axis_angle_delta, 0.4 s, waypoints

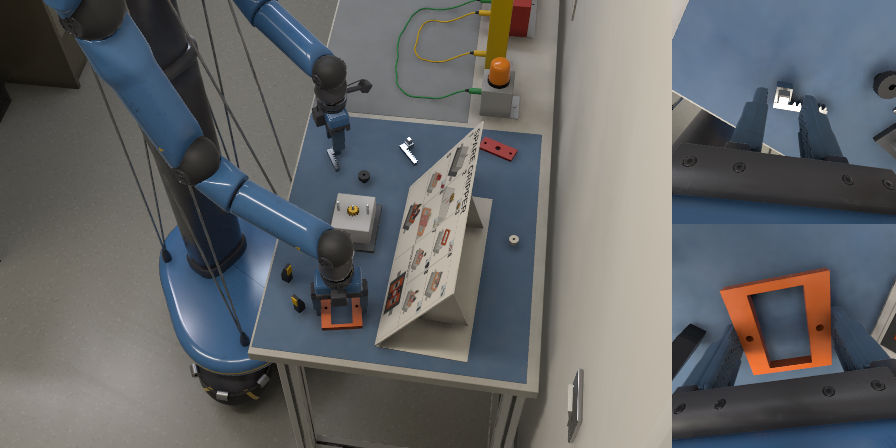R 508 -123 14, 0 1 -100, 73 68 1, 86. L 215 199 50, 0 0 -100, 87 -49 0, 33. Base. Camera 1196 -787 1682, -41 40 -82, 75 65 -6

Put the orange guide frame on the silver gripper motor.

right position: -0.1 0.2 1.5; rotation: 0.04 0.03 -1.00 0.2; gripper: 7.6
base: 0.0 0.0 0.0
